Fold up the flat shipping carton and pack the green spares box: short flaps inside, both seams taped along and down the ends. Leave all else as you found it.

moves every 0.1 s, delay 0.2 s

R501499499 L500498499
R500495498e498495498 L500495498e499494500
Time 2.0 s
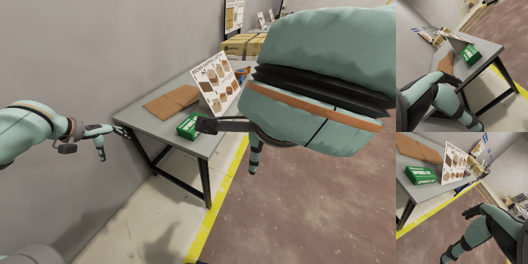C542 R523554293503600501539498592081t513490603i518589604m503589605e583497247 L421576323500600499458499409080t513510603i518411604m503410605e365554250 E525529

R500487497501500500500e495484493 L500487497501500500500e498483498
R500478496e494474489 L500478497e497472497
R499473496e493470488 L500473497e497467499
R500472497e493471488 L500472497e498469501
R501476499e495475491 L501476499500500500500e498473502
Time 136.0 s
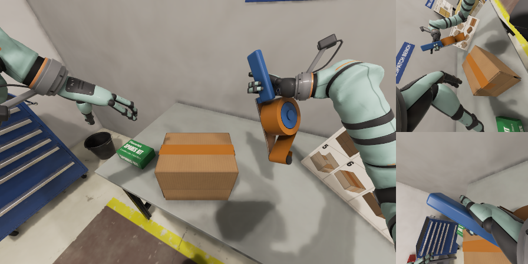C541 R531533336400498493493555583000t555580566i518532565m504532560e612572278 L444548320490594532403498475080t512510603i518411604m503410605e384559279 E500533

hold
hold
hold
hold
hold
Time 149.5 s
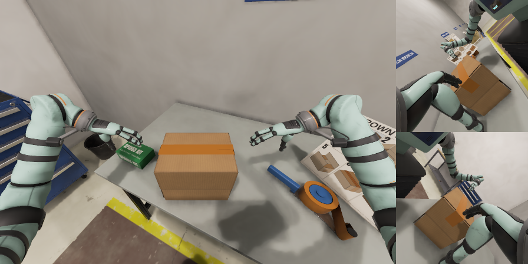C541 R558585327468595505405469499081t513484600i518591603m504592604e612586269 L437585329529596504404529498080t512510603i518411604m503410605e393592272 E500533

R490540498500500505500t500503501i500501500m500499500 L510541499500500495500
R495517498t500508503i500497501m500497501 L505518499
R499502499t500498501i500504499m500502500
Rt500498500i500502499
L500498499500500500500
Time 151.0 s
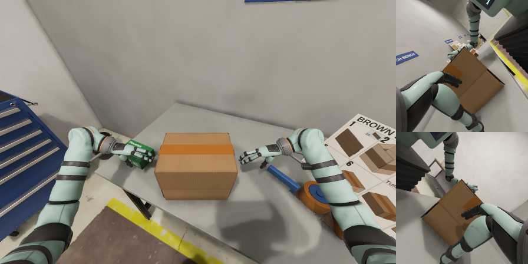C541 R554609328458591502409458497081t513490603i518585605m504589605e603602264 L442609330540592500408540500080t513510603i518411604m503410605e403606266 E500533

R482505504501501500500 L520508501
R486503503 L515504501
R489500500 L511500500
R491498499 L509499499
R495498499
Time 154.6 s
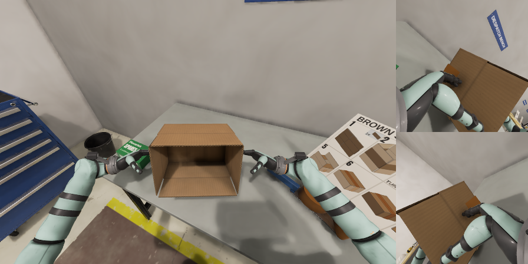C541 R539595320406493466465521591081t513489603i518589604m503600602e611604247 L458595320592490463462477410080t513510603i518410604m503406604e398614246 E500533

R491498502466501499500m502491505 L509499502466499501500m500498501e483480511
R491499503468500499500m502487506 L508500504468499501500m500504502
R492501504470500499500m502484506 L508501505470500501500m500508504
R493504505471500500500m501484505 L508504505471500501500m500512505
R493506506473500500500m501487503 L508507505473500500500m501515506
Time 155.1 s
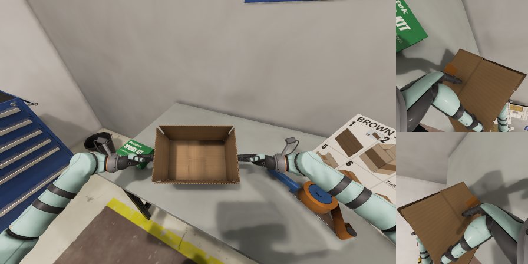C541 R537594324403482483475574563081t513489603i517588605m504600603e622586251 L459595324596478483472425440080t513511603i518411604m503395601e385602247 E500533

R493509507474499500500m501493502 L507510506474501500500m501518506
R493512507476499500500 L507512506476501500500m500520505
R493514506479500500500m500505500 L507513506479500499500m500519504
R493515505483500500500m500510500e488510513 L507512505483501499500m500517503
R493513504487500499500m500513500e488514510 L507511503487501500500
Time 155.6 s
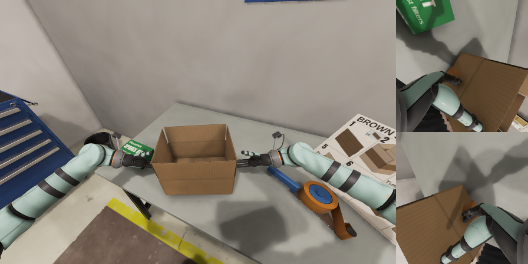C541 R537600329402480495480596520081t513490603i517588605m504577607e622578261 L460601328598478497478404482080t513511603i518411604m504407605e381591256 E500533

R494511502491500500500m500513500 L506510502491500499500
R494509500m500511499 L506509500m499498502
R494506499499501502500m500506499 L506506498499500498500m499493501
L506502498m499490501
Lm499487501
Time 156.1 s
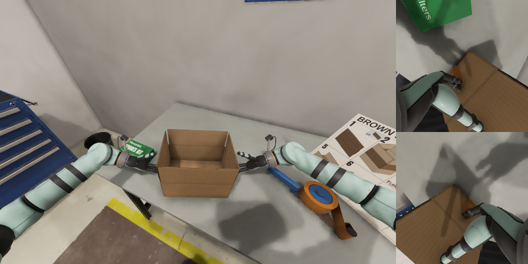C541 R536608331401483498483598503081t513490603i517588605m504588605e618581265 L460609330598480500480402499080t513510603i518411604m504424606e383590261 E500533

R496500499m499509499 Lm499485500
Lm499484499
Rm500511499 Lm499486499
R496499498500500502500m500512499 L505497498m500487499
R505497498500500501500m500513499 L496497498500500499500m500487498
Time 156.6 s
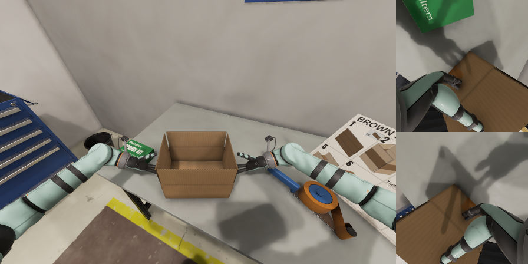C541 R536609331401483498483599503081t513490603i517588605m503586605e618581265 L460609331598481500481402499080t513510603i518411604m503415606e383590262 E500533

R517493497500500499500m500513499 L484494498500500501500m499486498
R524478496504501495500m499500500 L477477497504500504500m500499499
R523460494508501493500m500493501 L477459495508500507500m500506501e483475492
R519449491514500495500m500492501 L481450492514500505500m500508501
R514447490520498498500t500498499i500503498m500497499 L485448491520501502500
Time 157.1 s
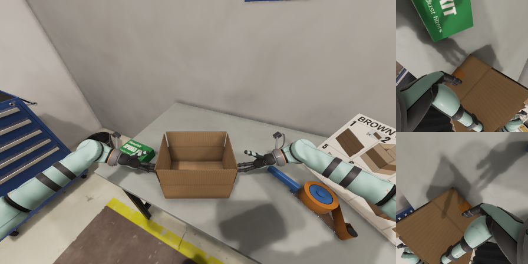C541 R543602330401489499489599507081t513489603i517588605m503596605e621576262 L453602329599486500486401495080t513511603i518411604m503403604e379586259 E500533

R504455491527490496500t500492496i500510495m500506496 L496456491528510504500
R495466491533481492500t502487493i500514492m500511493 L507467492534519508500
R492472492536476490500t499485491i500519488m500513491 L511474494536523511500
R492474491536475489500t498486489i500516488m500513490 L510477493536525512500
R493475489535476489500t499491492i500512491m500510492 L508477491535525512500e508501517
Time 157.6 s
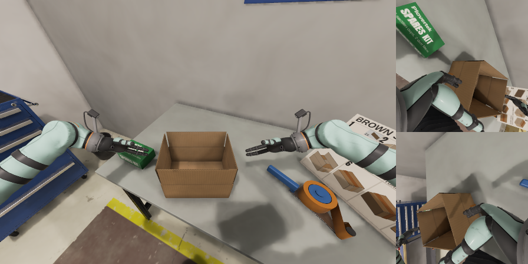C541 R546580324403506477493585552081t514480599i517596601m503598600e628564257 L450581325597503478491414450080t513511603i518411604m503410605e374577257 E500533

R495476488535476488500i501508493 L506477490535525512500
R497478488535475488500t501498498i500502497 L504478491535525513500
R498479489534475487500i500500498 L503479492534525513500
R500480491533475487500 L501480492533525513500
R501481492532474486500 L499480492532525514500e508494515
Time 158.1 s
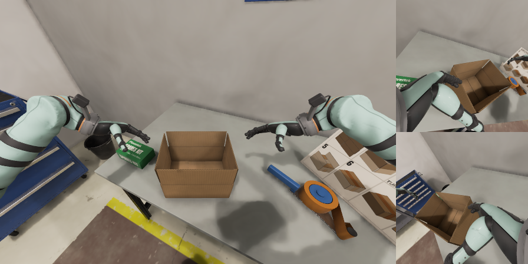C541 R545569317427552455473538588081t513469590i518610590m503610591e626561261 L452571319572551454473460413080t513511603i518411604m503410605e377574264 E500533

R502481493532474485500 L498479493532525515500e509494515
R504481495532475485500 L497479494531526515500e508491514
R505481497531475484500 L496479494530526516500e507489514
R504480497530475483500 L495479495530525517500e507490514
R504479499530475482500 L495478496530525518500
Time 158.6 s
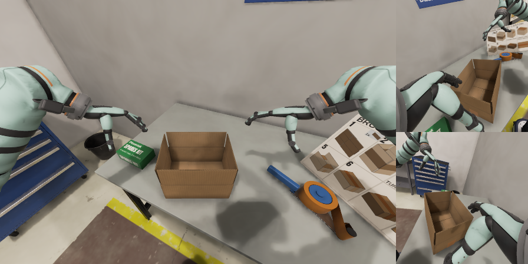C541 R548562316467591476435497576081t513469589i518610589m503610591e624558266 L449563318531591473435500424080t513511603i518411604m503410605e381570272 E500533

R505478500530475482500 L495476496529525518500
R505476499529475481500 L494475496528525519500
R506477499527477480500e492493511 L493475496526523519500e507487511
R504484499517486487500 L495483497516514512500
R501494499506495496500 L498494499505505504500
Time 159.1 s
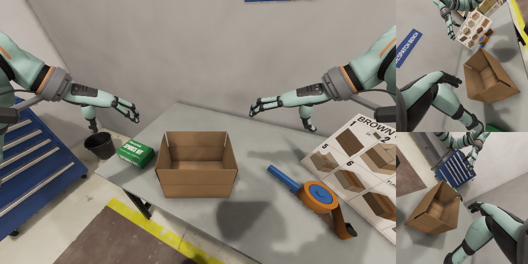C541 R553550318503597526405495531081t513469589i518610589m503610591e620553272 L445550318495597523406503466080t513511603i518411604m503410605e383562278 E500533

hold
hold
hold
B500504497
B499512491
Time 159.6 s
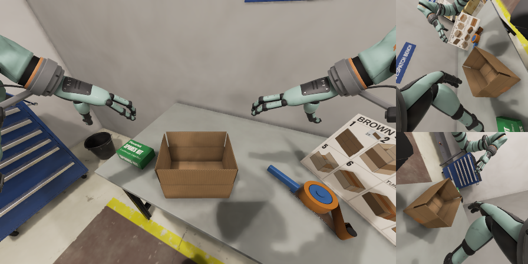C541 R554547319507593536403499523081t513469589i518610589m503610591e619553274 L444548319491594533403499474080t513511603i518411604m503410605e385561280 E500533

B499520485
B499529479
B499537473
B499545468
B498551463
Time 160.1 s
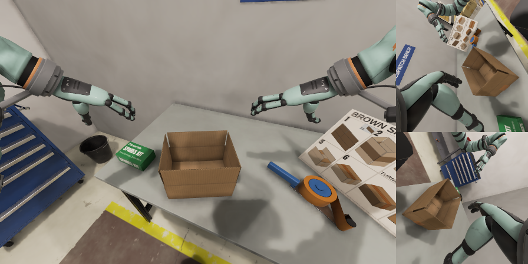C541 R553548319507593536403498523081t513469589i518610589m503610591e619553275 L443547319490594532403499474080t513511603i518411604m503410605e384561278 E500533

B498556459
B499561456
B499565453
B499566452
B499567451
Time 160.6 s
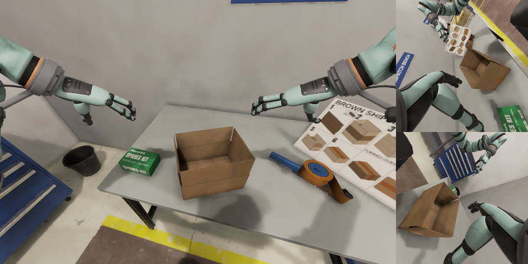C541 R553548319507593536403498523081t513469589i518610589m503610591e621553277 L443547319490594532403499474080t513511603i518411604m503410605e386561278 E500533

B499568451
B499566452
B499564453
B499560456
B499555460
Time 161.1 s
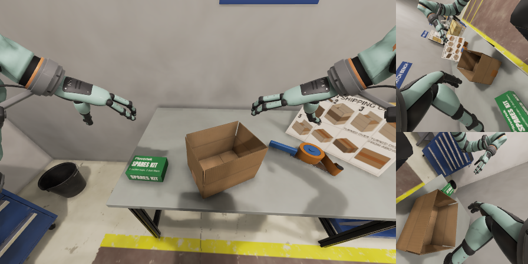C541 R554547319507593536403499523081t513469589i518610589m503610591e622553277 L444548319491594532403500474080t513511603i518411604m503410605e387561278 E500533

B499549464
B499543469
B499535474
B499527480
B499519487
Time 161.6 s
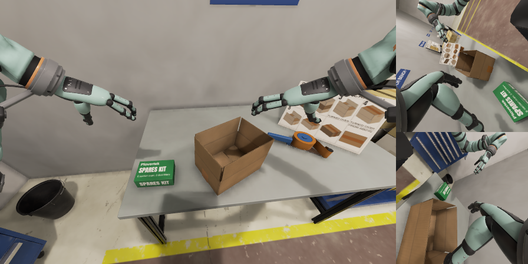C541 R554547319507593536403499523081t513469589i518610589m503610591e621553275 L444548319491594532403500474080t513511603i518411604m503410605e387561279 E500533

B500510493
hold
hold
hold
hold
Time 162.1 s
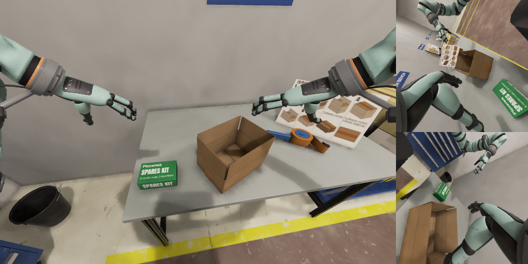C541 R554547319507593536403499523081t513469589i518610589m503610591e620553273 L444548319491594532403500474080t513511603i518411604m503410605e385561280 E500533

hold
hold
hold
hold
R478510502499508502500
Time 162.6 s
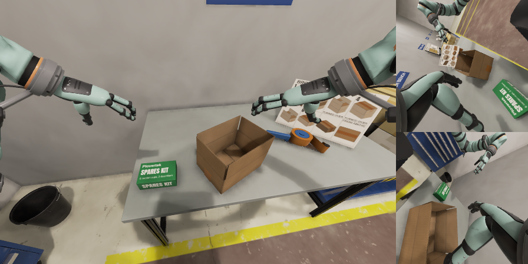C541 R554547319507593536403499523081t513469589i518610589m503610591e619553274 L444548319491594532403500474080t513511603i518411604m503410605e385561280 E500533

R453522505497516504500e479505526
R443525505497518505500e471506532
R443525505497519506500e467505532
R445525504498519506500e463504531
R447525503498518506500e459505529
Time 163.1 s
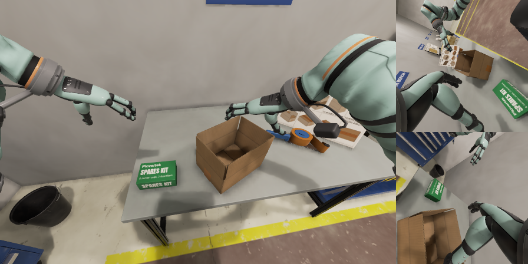C541 R534557321510595529411495545081t513468589i518610589m503610591e611553283 L444548319491594532404499474080t513511603i518411604m503410605e385561280 E500533

R447525504498518506500e454505528
R446526505498519506500e450505525
R446526505497518506500e448507521
R448526505498518506500e448508516
R450530504498517505500e449512512
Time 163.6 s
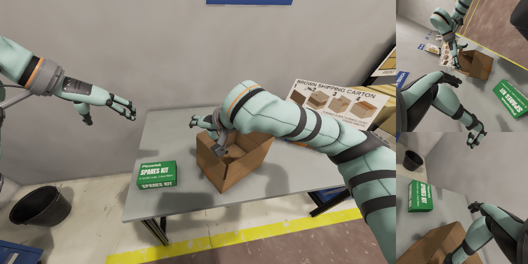C541 R504572323509598520433491574081t513468589i518610589m503610591e588555299 L444548319491594532404499474080t513511603i518411604m503410605e385561280 E500533

R452533503498516505500e449516507
R455536503498516505500
R458538503499515505500
R460541503499514505500
R460544503498514505500
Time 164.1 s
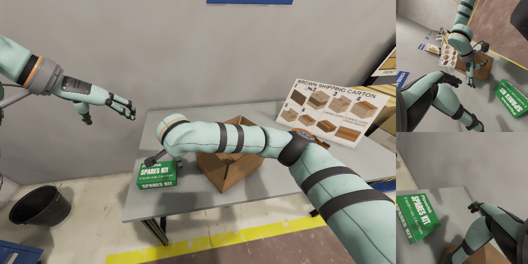C541 R477591326507599512461492592081t513468589i518610589m503610591e559560304 L444547319491594532404499474080t513511603i518411604m503410605e385560279 E500533

R461546504499514505500
R465544503499513505500
R479527501
R494508500501502501500
hold
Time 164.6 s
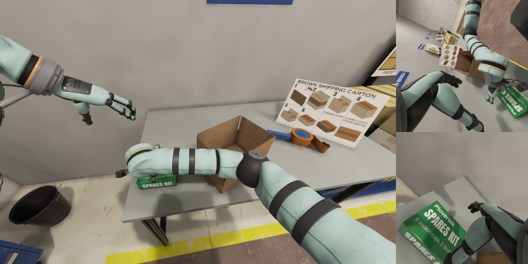C541 R456615328502600506485494599081t513468589i518610589m503610591e535572298 L444548319491594532404499474080t513511603i518411604m503410605e385560279 E500533

hold
hold
hold
R502515499
R504530500
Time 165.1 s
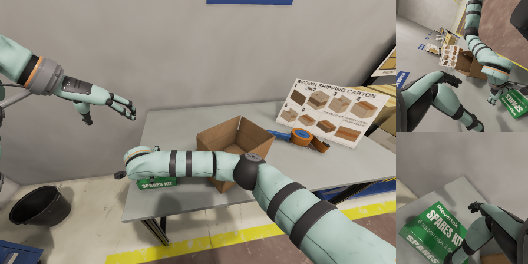C541 R455616328502600507486493599081t513468589i518610589m503610591e533573297 L444547319491594532403500474080t513511603i518411604m503410605e385560280 E500533

R504530500
R501522500
R500511499
R501503499
hold
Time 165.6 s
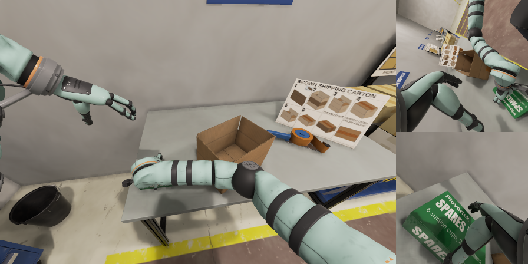C541 R456629329502600507486493599081t513468589i518610589m503610591e533579294 L444547319491594532403499474080t513511603i518411604m503410605e385560279 E500533

Rt500503502i500497503m500497502
Rt500505504i500495504m500495504
hold
Ri500496504m500496504
Rt500502502i500496504m500496504
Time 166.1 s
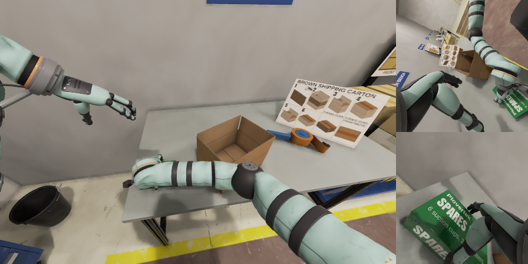C541 R456630329502600507486493599081t513471592i517607592m503607594e533579294 L444547319491594532403500474080t513511603i518411604m503410605e385560280 E500533

Ri500496503m500495503
Rt500502502i500493505m500494504
Rt500503502i500498501m500494504
Rt500504502
Rt500504502m500495503
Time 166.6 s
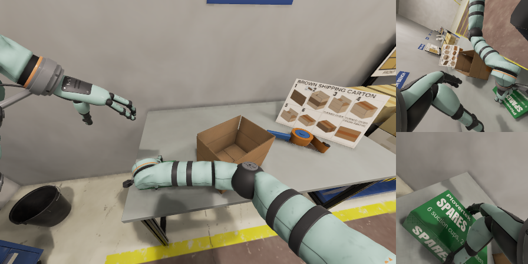C541 R456630329502600507486493599081t513475595i517601597m503600599e533579294 L444547319491594532403500474080t513511603i518411604m503410605e385560279 E500533

Rt500504502m500499500
Rt500503502m500500499
Rt500503502m500501499
Rt500503502
Rt500503502
hold
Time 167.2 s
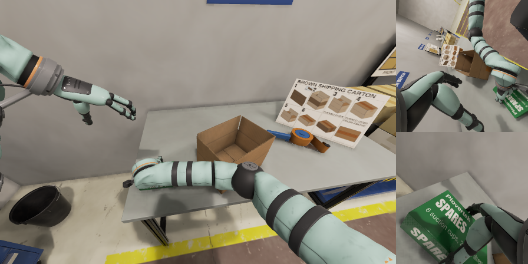C541 R456630329502600507486493599081t513481598i517601597m503598600e533579294 L444547319491594532403500474080t513511603i518411604m503410605e385560279 E500533

Rt500501500
R501498499t500504501i500496502m500497501
hold
Ri500496502
Rt500504502i500497502m500497501
Rt500505502i500496502m500497501
Rt500506502m500496501
Rt501507502i500494502m500495501
Rt501508503i500494503m500494502
Rt501509503i500494503
Rt500510503i500493503
R501494498t501512503i500492503m500493502
R501486498t501513503i500491503
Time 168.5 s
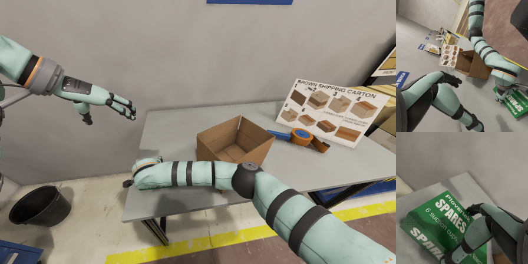C541 R456629329501600507486493599081t513487601i517597599m503596602e533579294 L444547319491594532403500474080t513511603i518411604m503410605e385560280 E500533

R501480499t500514503i500491503m500492501e501489504
R502477499t500516503i500490503m500492501
R501476499t499517504
R500477499t500519504i500490504m500492502
R501482499
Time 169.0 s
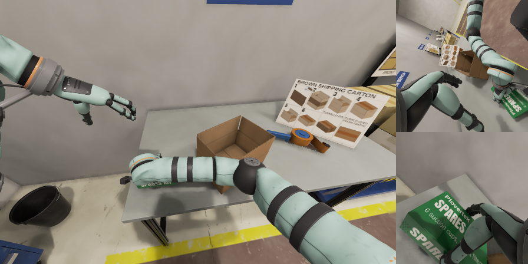C541 R456623329501600507486493599081t513487601i518595600m503594602e534576296 L444548319491594532403500474080t513511603i518411604m503410605e385560279 E500533

R501490499t501521504i499489504
hold
R501498499t500522504i499487504m500490502
Rt500523503i499486504
Rt500524503i500485504m501489501
